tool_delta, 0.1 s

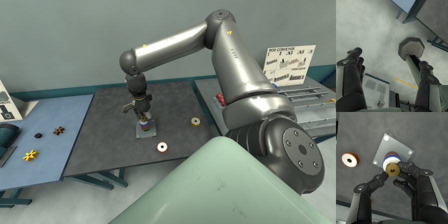R -123 486 370, 0 100 1, -67 -1 74, 19, tips 0 -17 143, 23 21 146, 0 20 147, -23 8 143. L -528 249 -104, 0 100 0, 81 0 59, 126, tips 0 76 145, 23 -74 147, 0 -74 147, -23 -74 147. Base. Head -36 50. Camera 603, 0 77 64, 100 0 0

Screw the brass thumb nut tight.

R502499500501500500485t500512495i500489497m500489497r500500500 L500500500 B500500500
